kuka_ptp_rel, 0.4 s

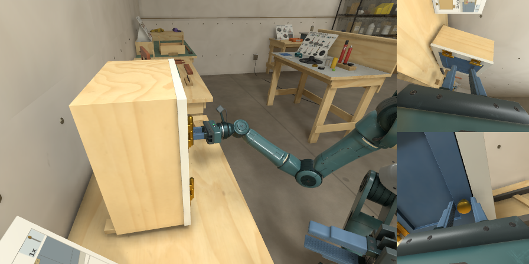R joints 4 24 80 92 59 -44 -44, 262 -793 162, 71 -70 0, -70 -71 -9, 37. L joints 75 -14 -78 56 -51 21 -148, 486 -342 243, 8 -99 -10, 5 -10 99, 30. Torso joints 305. Base. Camera 753 -391 570, -69 -49 -53, -58 82 0

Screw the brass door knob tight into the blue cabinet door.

R: PTP_REL {A1 9.27, A2 -1.15, A3 4.66, A4 -0.05, A5 -3.87, A6 -7.30, A7 25.63}
R: GRIP(26.1)
L: PTP_REL {A1 -0.09, A2 0.03, A3 0.07, A4 -0.02, A5 0.01, A6 0.05, A7 -0.11}
